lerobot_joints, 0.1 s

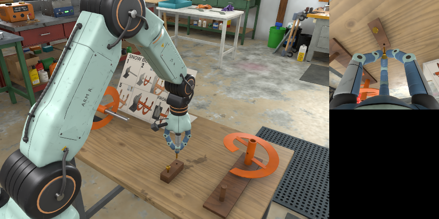R joints -4 21 111 -1 39 -37, 436 28 107, 1 0 -100, 75 67 0, 9, tips 0 -12 146, 12 7 146, -11 6 146. Torso joints 255. Base. Camera -154 -451 694, 64 59 -49, 68 -73 2
{"j1.pos": -3.6, "j2.pos": 21.2, "j3.pos": 111.1, "j4.pos": -1.2, "j5.pos": 38.6, "j6.pos": -37.2, "grip.pos": 6, "thumb_x.pos": 0.0, "thumb_y.pos": -12.0, "thumb_z.pos": 146.1, "index_x.pos": 11.5, "index_y.pos": 6.7, "index_z.pos": 145.8, "middle_x.pos": -10.7, "middle_y.pos": 6.5, "middle_z.pos": 146.2, "t1.pos": 255.0, "forward.pos": 0.0, "left.pos": 0.0, "turn_left.pos": 0.0}

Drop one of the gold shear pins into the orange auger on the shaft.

{"j1.pos": -3.7, "j2.pos": 20.6, "j3.pos": 110.9, "j4.pos": -1.1, "j5.pos": 39.3, "j6.pos": -37.2, "grip.pos": 0, "thumb_x.pos": 0.0, "thumb_y.pos": -1.8, "thumb_z.pos": 141.0, "index_x.pos": 0.4, "index_y.pos": -0.3, "index_z.pos": 138.8, "middle_x.pos": 2.3, "middle_y.pos": -1.5, "middle_z.pos": 138.2, "t1.pos": 255.0, "forward.pos": -0.1, "left.pos": 0.1, "turn_left.pos": 0.0}
